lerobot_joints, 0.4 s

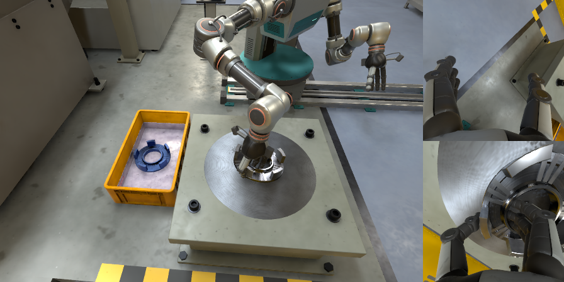R joints -7 89 -6 90 81 -76 -93, 424 -761 296, 1 -13 -99, -7 99 -13, 39, tips 0 -27 144, 23 37 147, 0 30 147, -23 38 147. L joints 25 -1 -46 121 12 -102 145, 534 -27 325, 46 -38 -80, -9 -92 38, 126, tips 0 76 145, 23 -74 147, 0 -74 147, -23 -74 147. Torso joints 93. Base. Camera 670 -1160 931, -50 46 -74, 69 72 -1
{"right_j1.pos": -7.3, "right_j2.pos": 88.9, "right_j3.pos": -6.0, "right_j4.pos": 89.7, "right_j5.pos": 81.1, "right_j6.pos": -76.4, "right_j7.pos": -92.6, "right_grip.pos": 31, "right_thumb_x.pos": 0.0, "right_thumb_y.pos": -26.9, "right_thumb_z.pos": 144.2, "right_index_x.pos": 23.0, "right_index_y.pos": 37.0, "right_index_z.pos": 146.8, "right_middle_x.pos": 0.0, "right_middle_y.pos": 29.8, "right_middle_z.pos": 147.5, "right_ring_x.pos": -23.0, "right_ring_y.pos": 37.5, "right_ring_z.pos": 146.9, "left_j1.pos": 25.0, "left_j2.pos": -0.6, "left_j3.pos": -45.6, "left_j4.pos": 120.8, "left_j5.pos": 11.9, "left_j6.pos": -101.7, "left_j7.pos": 145.3, "left_grip.pos": 100, "left_thumb_x.pos": 0.0, "left_thumb_y.pos": 75.7, "left_thumb_z.pos": 144.9, "left_index_x.pos": 23.0, "left_index_y.pos": -74.1, "left_index_z.pos": 146.5, "left_middle_x.pos": 0.0, "left_middle_y.pos": -74.1, "left_middle_z.pos": 146.5, "left_ring_x.pos": -23.0, "left_ring_y.pos": -74.0, "left_ring_z.pos": 146.5, "t1.pos": 93.0, "forward.pos": 0.0, "left.pos": 0.0, "turn_left.pos": 0.0}

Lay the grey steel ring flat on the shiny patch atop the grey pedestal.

{"right_j1.pos": 11.0, "right_j2.pos": 76.8, "right_j3.pos": -10.6, "right_j4.pos": 77.6, "right_j5.pos": 78.8, "right_j6.pos": -88.5, "right_j7.pos": -103.9, "right_grip.pos": 19, "right_thumb_x.pos": 0.0, "right_thumb_y.pos": 0.5, "right_thumb_z.pos": 133.1, "right_index_x.pos": 23.0, "right_index_y.pos": 21.1, "right_index_z.pos": 144.0, "right_middle_x.pos": 0.0, "right_middle_y.pos": 13.1, "right_middle_z.pos": 142.8, "right_ring_x.pos": -23.0, "right_ring_y.pos": 21.0, "right_ring_z.pos": 144.0, "left_j1.pos": 25.0, "left_j2.pos": -0.6, "left_j3.pos": -45.6, "left_j4.pos": 120.9, "left_j5.pos": 11.9, "left_j6.pos": -101.7, "left_j7.pos": 145.3, "left_grip.pos": 100, "left_thumb_x.pos": 0.0, "left_thumb_y.pos": 75.7, "left_thumb_z.pos": 144.9, "left_index_x.pos": 23.0, "left_index_y.pos": -74.1, "left_index_z.pos": 146.5, "left_middle_x.pos": 0.0, "left_middle_y.pos": -74.1, "left_middle_z.pos": 146.5, "left_ring_x.pos": -23.0, "left_ring_y.pos": -74.0, "left_ring_z.pos": 146.5, "t1.pos": 93.5, "forward.pos": -0.1, "left.pos": -0.1, "turn_left.pos": 0.0}
